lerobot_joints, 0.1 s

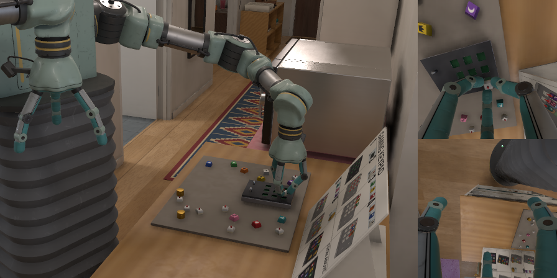R joints 109 39 -89 130 -106 111 146, 353 -144 320, 0 0 -100, 0 100 0, 142, tips 0 -82 147, 71 41 147, -71 41 147. L joints 65 55 -79 82 -131 94 38, 514 408 54, 0 0 -100, 77 64 0, 15, tips 0 15 147, 13 -8 147, -13 -8 146. Torso joints 502. Base. Camera 1136 -648 690, -59 71 -38, 76 65 4
{"right_j1.pos": 108.6, "right_j2.pos": 39.0, "right_j3.pos": -88.5, "right_j4.pos": 130.2, "right_j5.pos": -106.4, "right_j6.pos": 110.5, "right_j7.pos": 145.8, "right_grip.pos": 100, "right_thumb_x.pos": 0.0, "right_thumb_y.pos": -81.8, "right_thumb_z.pos": 146.7, "right_index_x.pos": 70.7, "right_index_y.pos": 40.7, "right_index_z.pos": 146.7, "right_middle_x.pos": -70.8, "right_middle_y.pos": 40.7, "right_middle_z.pos": 146.7, "left_j1.pos": 65.0, "left_j2.pos": 55.4, "left_j3.pos": -78.7, "left_j4.pos": 81.6, "left_j5.pos": -130.7, "left_j6.pos": 93.6, "left_j7.pos": 37.9, "left_grip.pos": 10, "left_thumb_x.pos": 0.0, "left_thumb_y.pos": 15.2, "left_thumb_z.pos": 146.7, "left_index_x.pos": 13.2, "left_index_y.pos": -7.7, "left_index_z.pos": 146.5, "left_middle_x.pos": -13.3, "left_middle_y.pos": -8.0, "left_middle_z.pos": 145.9, "t1.pos": 502.2, "forward.pos": 0.0, "left.pos": 0.0, "turn_left.pos": 0.0}

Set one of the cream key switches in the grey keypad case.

{"right_j1.pos": 108.6, "right_j2.pos": 39.0, "right_j3.pos": -88.5, "right_j4.pos": 130.2, "right_j5.pos": -106.4, "right_j6.pos": 110.5, "right_j7.pos": 145.7, "right_grip.pos": 100, "right_thumb_x.pos": 0.0, "right_thumb_y.pos": -81.8, "right_thumb_z.pos": 146.7, "right_index_x.pos": 70.7, "right_index_y.pos": 40.7, "right_index_z.pos": 146.8, "right_middle_x.pos": -70.7, "right_middle_y.pos": 40.7, "right_middle_z.pos": 146.8, "left_j1.pos": 64.5, "left_j2.pos": 55.1, "left_j3.pos": -78.7, "left_j4.pos": 81.0, "left_j5.pos": -130.7, "left_j6.pos": 93.0, "left_j7.pos": 37.8, "left_grip.pos": 0, "left_thumb_x.pos": 0.0, "left_thumb_y.pos": 12.6, "left_thumb_z.pos": 145.5, "left_index_x.pos": 9.5, "left_index_y.pos": -4.9, "left_index_z.pos": 144.5, "left_middle_x.pos": -10.2, "left_middle_y.pos": -6.2, "left_middle_z.pos": 144.2, "t1.pos": 502.2, "forward.pos": 0.1, "left.pos": 0.2, "turn_left.pos": 0.0}
